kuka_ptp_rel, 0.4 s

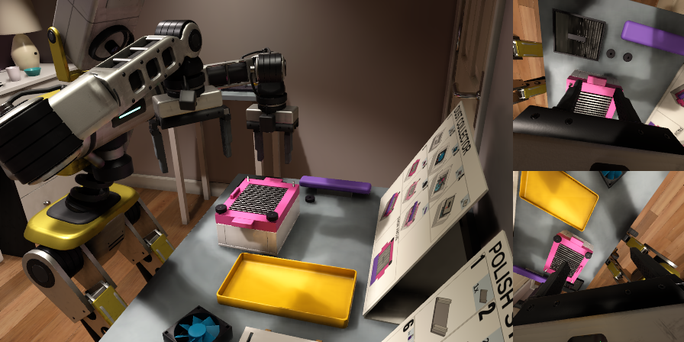R joints 112 37 -79 117 -63 101 -50, 325 -102 1042, 1 3 -100, -70 -71 -3, 110. L joints 91 45 -78 116 -84 101 163, 381 156 941, 0 0 -100, 100 1 0, 58. Torso joints 329. Base. Camera 710 -734 1351, -35 83 -43, 93 36 -6

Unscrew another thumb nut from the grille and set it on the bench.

R: PTP_REL {A1 -0.39, A2 -1.10, A3 -0.85, A4 -0.30, A5 -0.61, A6 0.44, A7 0.33}
